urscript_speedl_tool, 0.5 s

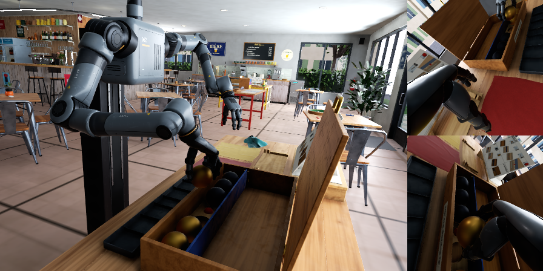R 11 334 755, 0 99 -16, 83 9 55, 66, tips 17 7 124, 27 90 125, 6 88 124, -13 42 57. L 147 272 1253, 0 100 0, -47 0 88, 89, tips 17 6 124, 28 -100 125, 6 -100 125, -13 -40 66. Base. Camera 495, 1 26 97, 100 -6 0

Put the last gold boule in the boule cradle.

speedl(in_tool([-0.068, -0.031, 0.087, 0.03, -0.05, 0.00]), a=5) # right
rq_move(120) # right
set_thumb([0.000, 0.000, 0.000]) # right
set_index([0.000, 0.000, 0.000]) # right
set_middle([0.000, 0.000, 0.000]) # right
set_ring([0.000, 0.000, 0.000]) # right
speedl(in_tool([0.000, 0.000, 0.000, 0.00, 0.00, 0.00]), a=5) # left
rq_move(19) # left
set_thumb([0.000, 0.000, 0.000]) # left
set_index([0.000, 0.000, 0.000]) # left
set_middle([0.000, 0.000, 0.000]) # left
set_ring([0.000, 0.000, 0.000]) # left
set_base([0.000, 0.000, 0.000])
